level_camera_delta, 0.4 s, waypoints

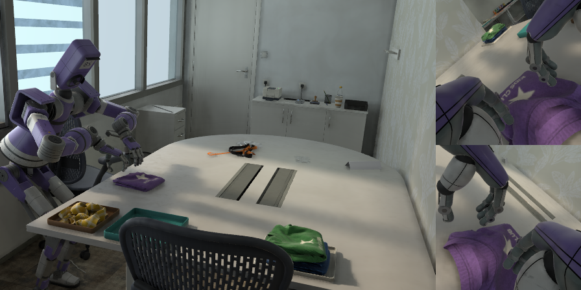R -462 703 2080, 15 99 2, 98 -15 11, 43, tips 16 20 124, 21 77 125, 4 78 125, -12 79 121. L -405 702 2187, 12 99 -11, -72 16 68, 42, tips 15 -18 124, 21 -75 125, 4 -75 125, -13 -75 122. Base. Camera 782, 1 26 97, 100 -6 0

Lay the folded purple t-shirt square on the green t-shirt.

R509516500501500492503t500497501i500501500m500498500r500500500 L508517497493501494495t500498500i500502500m500501500r500501500 B500500500
